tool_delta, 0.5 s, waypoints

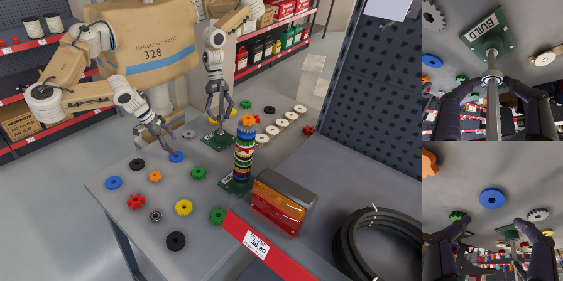R -142 681 783, 50 86 5, -10 0 99, 75, tips 0 -46 146, 0 46 147. L 44 627 893, 14 87 -47, 96 0 28, 34, tips 0 25 145, 0 -25 146. Base. Camera 754, 0 65 76, 100 -1 0

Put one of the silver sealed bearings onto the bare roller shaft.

R500500500500500500501t500500501i500500500 L527500546500500500485t500483494i500526490
